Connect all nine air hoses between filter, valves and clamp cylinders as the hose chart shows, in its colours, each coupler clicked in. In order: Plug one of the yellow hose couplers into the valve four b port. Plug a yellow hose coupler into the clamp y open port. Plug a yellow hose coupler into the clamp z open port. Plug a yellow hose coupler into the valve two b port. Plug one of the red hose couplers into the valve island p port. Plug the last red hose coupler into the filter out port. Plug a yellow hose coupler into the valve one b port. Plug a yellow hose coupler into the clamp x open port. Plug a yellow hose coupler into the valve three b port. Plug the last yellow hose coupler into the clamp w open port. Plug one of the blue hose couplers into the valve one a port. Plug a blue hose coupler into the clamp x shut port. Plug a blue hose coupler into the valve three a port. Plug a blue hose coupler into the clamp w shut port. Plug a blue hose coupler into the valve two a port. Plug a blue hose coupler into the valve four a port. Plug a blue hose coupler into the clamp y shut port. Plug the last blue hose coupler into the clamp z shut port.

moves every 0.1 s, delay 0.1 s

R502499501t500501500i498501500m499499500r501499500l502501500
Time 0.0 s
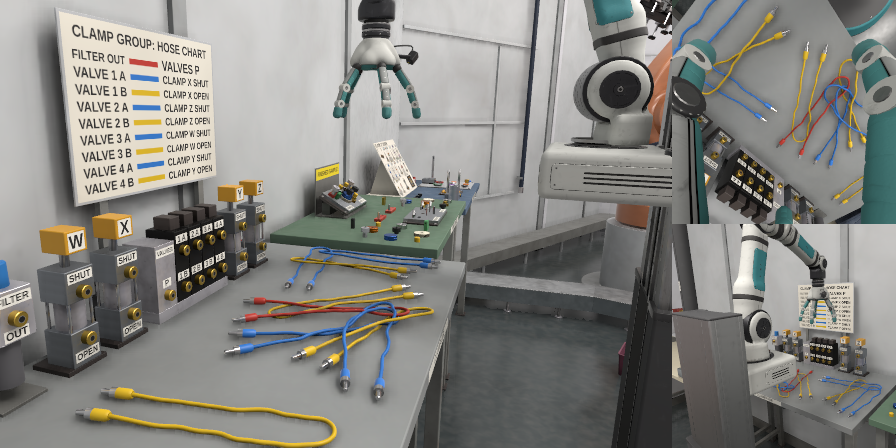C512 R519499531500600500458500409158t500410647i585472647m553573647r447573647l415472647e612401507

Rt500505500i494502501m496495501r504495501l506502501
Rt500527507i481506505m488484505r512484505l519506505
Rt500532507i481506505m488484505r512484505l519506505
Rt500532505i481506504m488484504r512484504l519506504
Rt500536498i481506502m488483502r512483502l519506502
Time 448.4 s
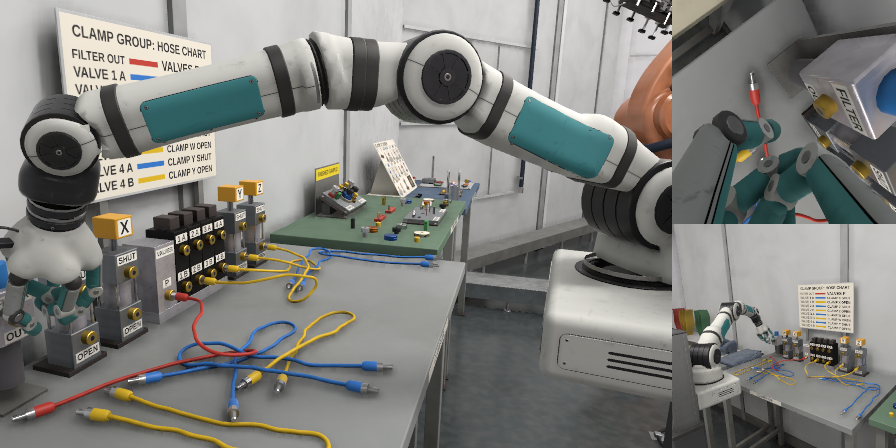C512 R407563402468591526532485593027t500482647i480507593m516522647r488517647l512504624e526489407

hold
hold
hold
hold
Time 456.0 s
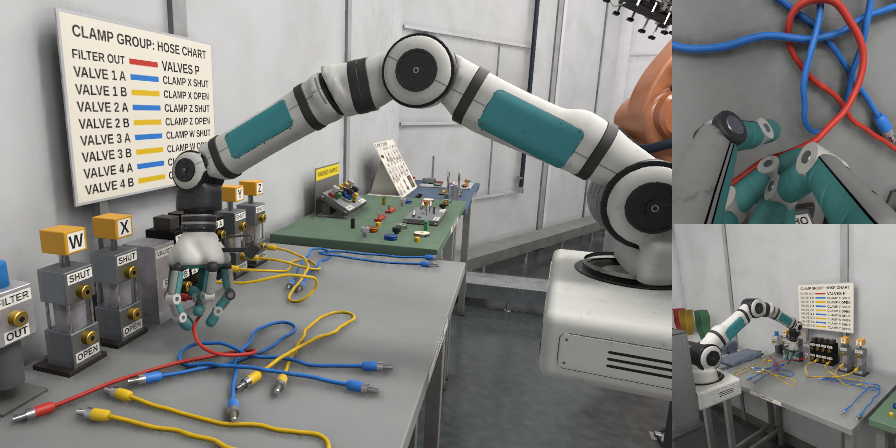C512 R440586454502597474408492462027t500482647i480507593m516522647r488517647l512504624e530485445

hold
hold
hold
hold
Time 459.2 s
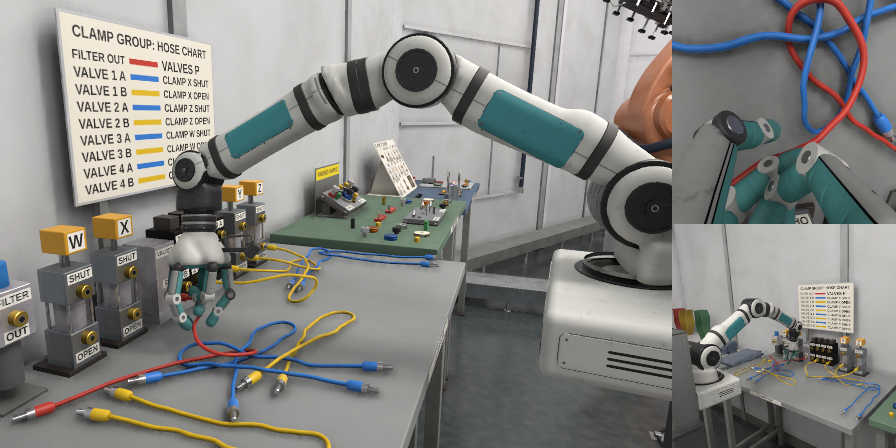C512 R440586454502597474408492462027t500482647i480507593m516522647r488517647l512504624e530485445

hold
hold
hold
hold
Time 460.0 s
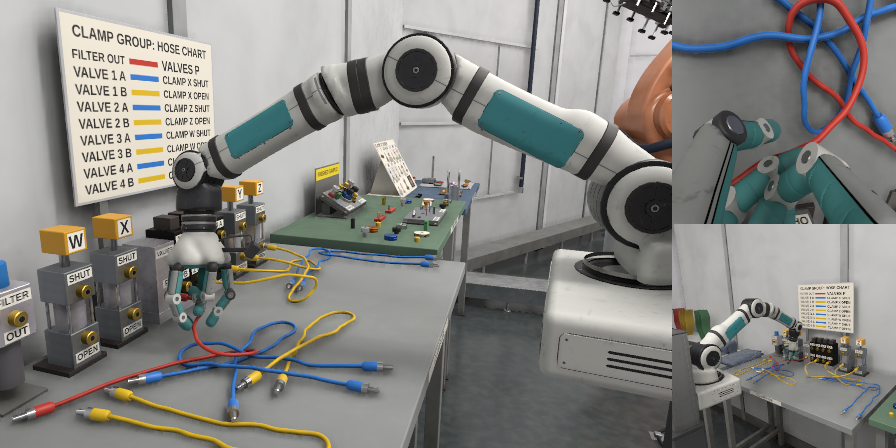C512 R440586454502597474408492462027t500482647i480507593m516522647r488517647l512504624e530485445

hold
hold
hold
hold
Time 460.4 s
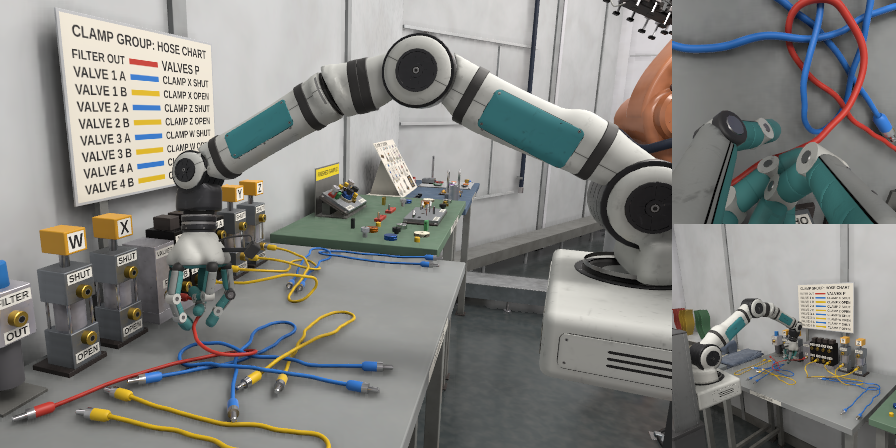C512 R440586454502597474408492462027t500482647i480507593m516522647r488517647l512504624e530485445

hold
Rt500510500r505493500
hold
Rr505493500
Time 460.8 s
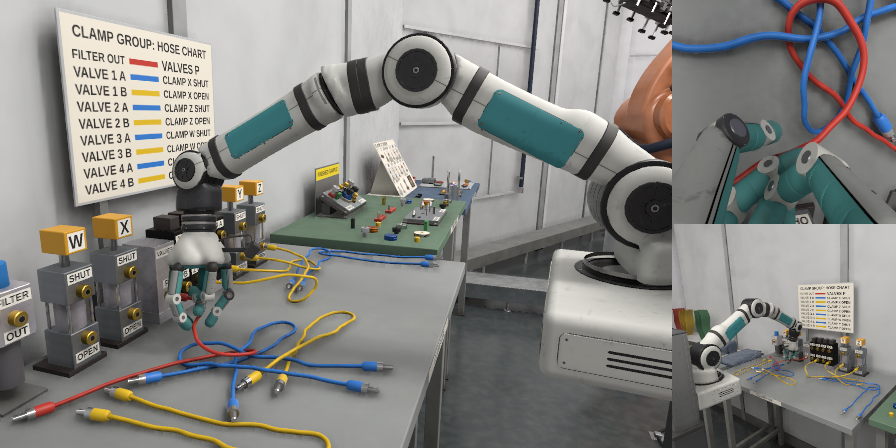C512 R440586454502597474408492462019t500489647i480507593m516522647r491513648l512504624e530485445

Rr504494499
hold
hold
hold
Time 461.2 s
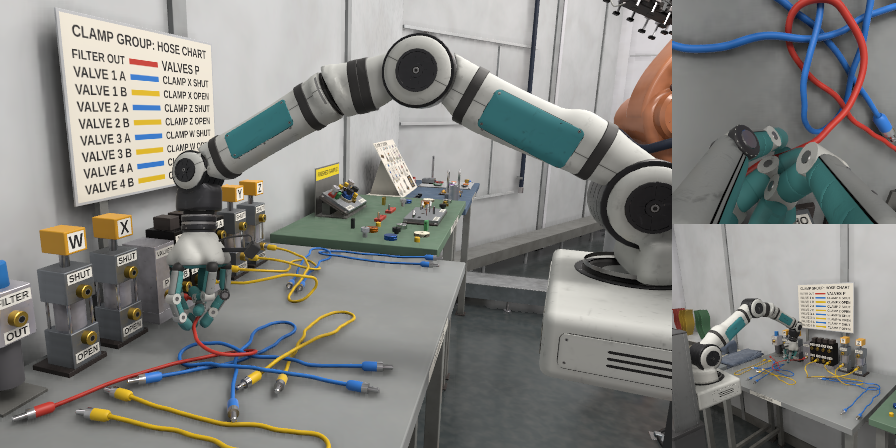C512 R440586454502597474408492462013t500492647i480507593m516522647r495507647l512504624e530485445

Rt500501499
Rt500502499
Rt500502499
Rt500502499
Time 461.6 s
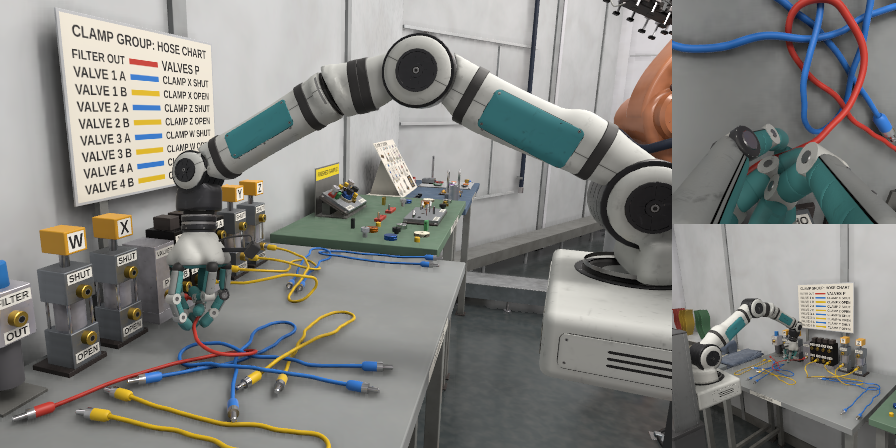C512 R440586454502597474408492462012t500493646i480507593m516522647r495507647l512504624e530485445

hold
hold
hold
hold
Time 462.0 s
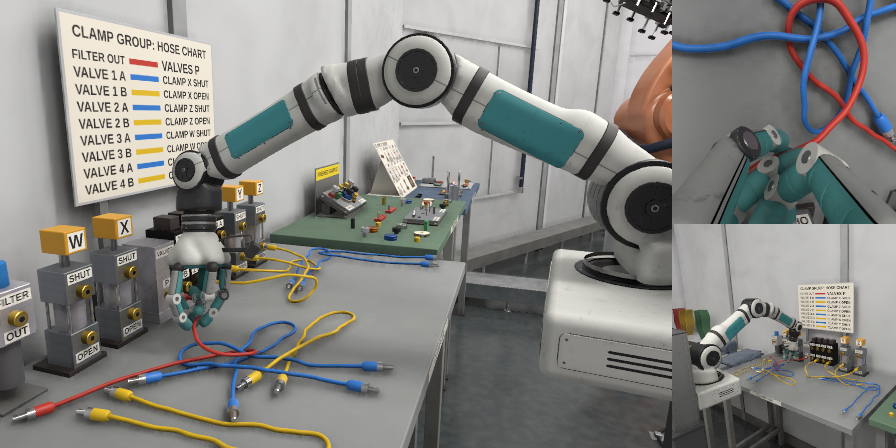C512 R440586454502597474408492462012t500493646i480507593m516522647r495507647l512504624e530485445

R502497500
R502494500500499500500
R503490500500498500500
R504488500500497500500
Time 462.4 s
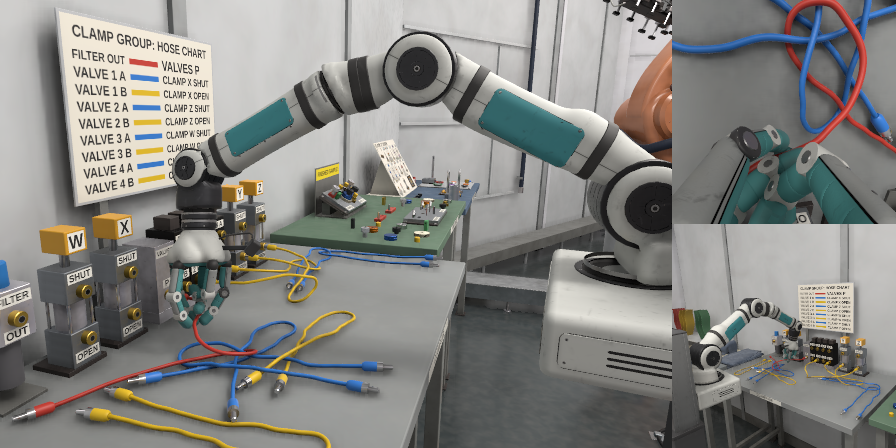C512 R441584454503597474408492461012t500493646i480507593m516522647r495507647l512504624e530484445

R505486500500497500500
R506486500500497500500
R506486499500497500500
R505486499500497500500
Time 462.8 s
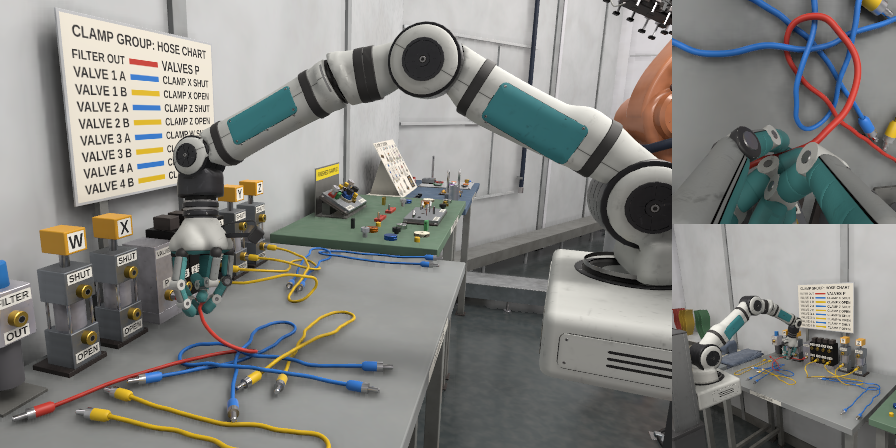C512 R443578454504597474410492457012t500493646i480507593m516522647r495507647l512504624e532480444

R506487500500496500500
R507488501500495500500
R509489502499494500500
R511490502498492499500
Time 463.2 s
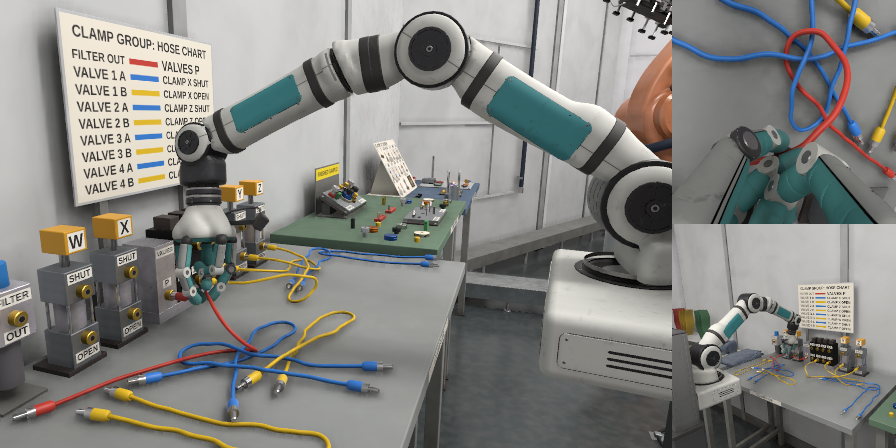C512 R445574454506597474414492450012t500494646i480507593m516522647r494507647l512504624e534477444

R511491503498491499500
R511492503499491500500
R512493503499491499500
R512494504499491499500
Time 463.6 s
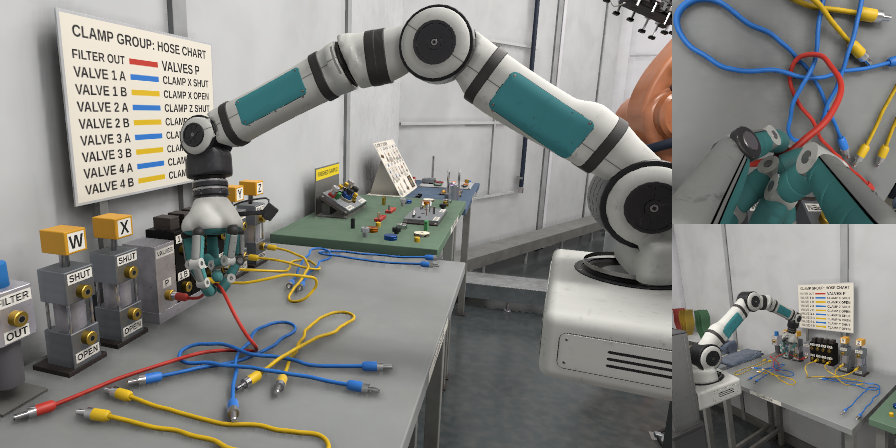C512 R449571455510596473420491440012t500494645i480507593m516522647r494507647l512504624e535476444

R513497505498491499500
R513499505498492499500
R513501506498492499500
R513502506498492499500
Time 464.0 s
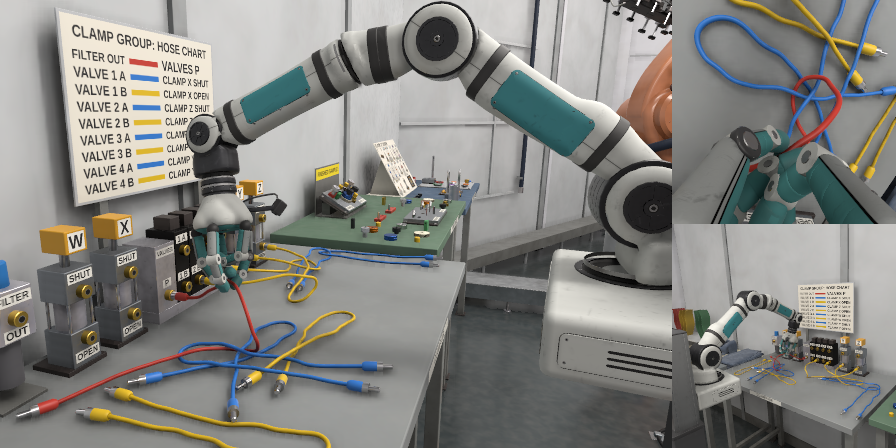C512 R455570457515595472430491429012t500494645i480507593m516522647r494508647l512504624e537474446

R512502505498492499500
R511502504499493499500
R509502504499495499500
R507501503499496500500
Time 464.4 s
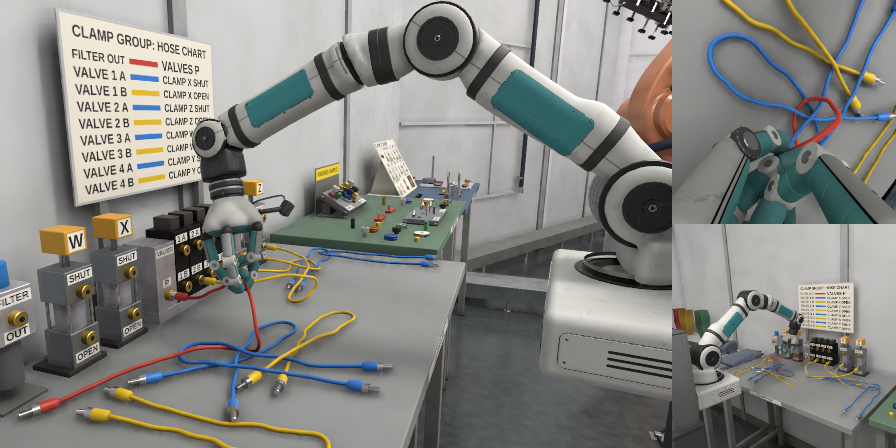C512 R459572459519594472437490423012t500494645i480507593m516522647r494508647l512504624e537474447

hold
hold
hold
hold
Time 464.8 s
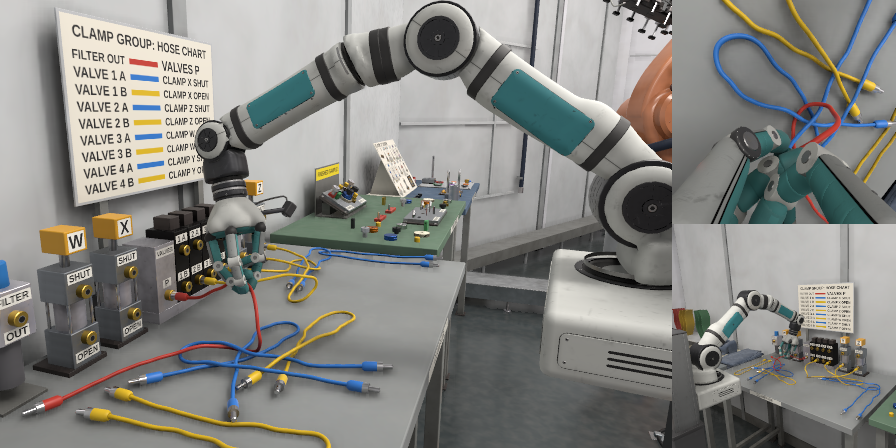C512 R460572459520594472439489422012t500494645i480507593m516522647r494508647l512504624e537474447

hold
hold
hold
hold
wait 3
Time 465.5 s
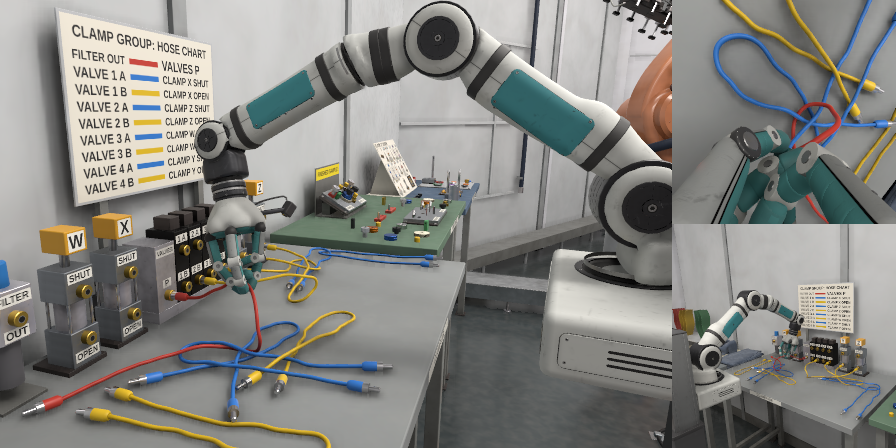C512 R460572459520594472439490422012t500494645i480507593m516522647r494508647l512504624e537474447

hold
hold
hold
R503501501
R504503501501500501500
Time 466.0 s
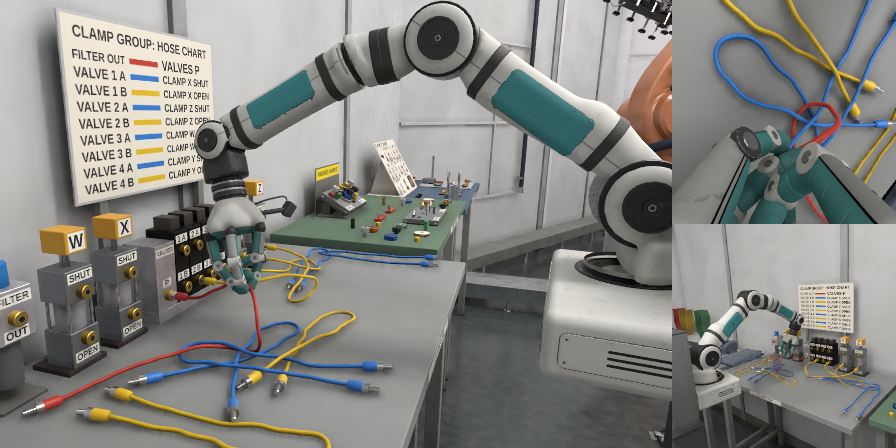C512 R460572459520594472439490422012t500494645i480507593m516522647r494508647l512504624e537474447

R506505502502501502500
R508508502503502502500
R510509502503502502500
R510509502503501502500
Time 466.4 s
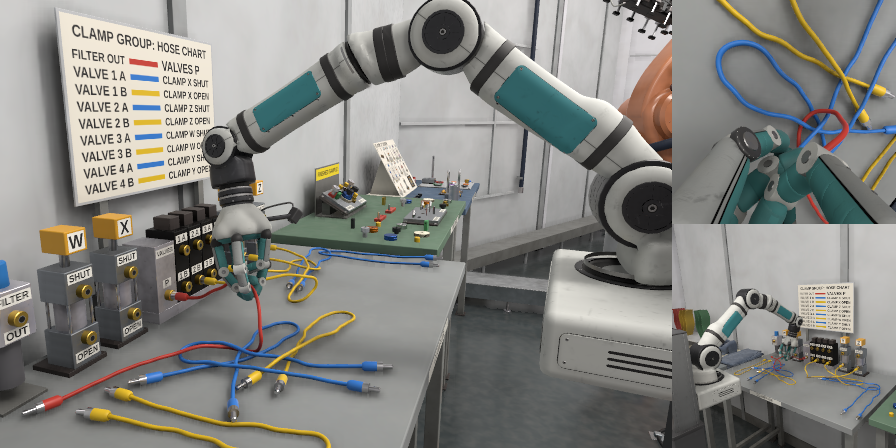C512 R463576460517595475437491423012t500494645i480507593m515522647r494507647l512504624e540471446

R509509503503501502500
R508509502502501502500
R507510501502502501500
R506511501501502501500
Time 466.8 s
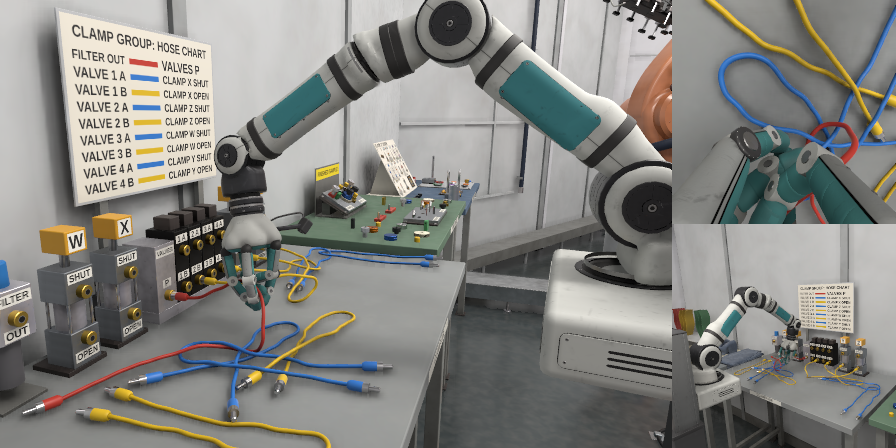C512 R466581461514597478436492424012t500494645i480507593m515522647r494507647l512504624e541469446

R505512500501502501500
R505511500
R504508500501501500500
R503505500
